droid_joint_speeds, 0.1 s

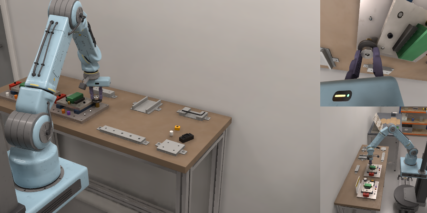R joints -11 38 10 102 -22 47 -14, 551 162 65, 0 0 -100, -47 88 0, 27. Torso joints 530. Base. Camera -610 -850 743, 78 45 -43, 50 -87 0

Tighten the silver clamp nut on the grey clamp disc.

[-0.36, 0.00, -0.52, -0.03, 0.47, -0.08, 1.52, 1.00, 0.000, 0.000, 0.000, 0.00]
